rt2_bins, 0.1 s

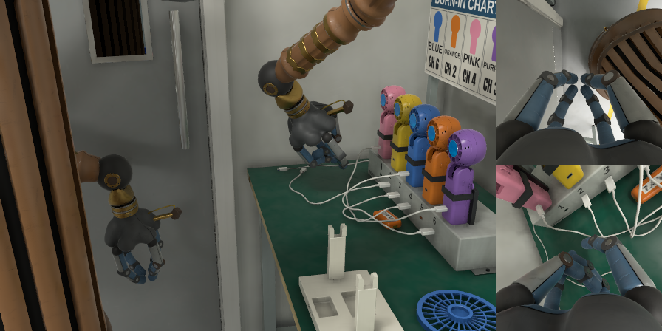R 679 114 895, 57 -14 -81, -79 19 -59, 0, tips 0 35 114, 20 0 179, -1 -7 139, -20 0 179. L 205 281 671, 16 0 -99, 34 -94 6, 16, tips 0 18 179, 18 0 178, 0 -18 179, -17 0 178. Base. Camera -193 -755 1386, 52 76 -38, 81 -58 -4

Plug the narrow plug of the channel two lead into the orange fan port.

0 126 139 127 128 128 142 255 128 128 128 128 128 128 128 128 128 128 128 128 128 128 128 128 128 128 234 128 128 128 128 128 128 128 128 128 128 128 128 128 128 128
